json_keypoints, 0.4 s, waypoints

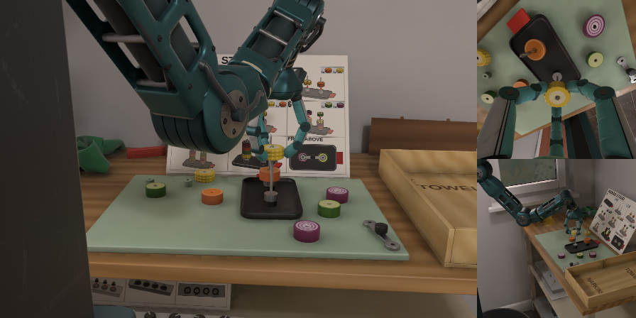R 531 -204 123, 0 0 -100, -91 -42 0, 37, tips 0 -25 152, 24 14 152, -24 14 152. Camera -232 -166 331, 96 3 -28, 3 -100 0
{"arm": {"points": [531.5, -203.6, 243.3, 556.9, -191.7, 123.2, 505.4, -215.7, 123.4], "thumb": [0.0, -25.0, 151.8], "index": [24.3, 14.0, 151.6], "middle": [-23.6, 13.6, 151.9]}}

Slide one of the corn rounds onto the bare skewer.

{"arm": {"points": [532.0, -202.6, 232.5, 550.9, -193.9, 112.5, 512.7, -212.0, 112.6], "thumb": [0.0, -13.3, 147.3], "index": [9.1, 5.5, 145.1], "middle": [-8.0, 5.4, 145.1]}}
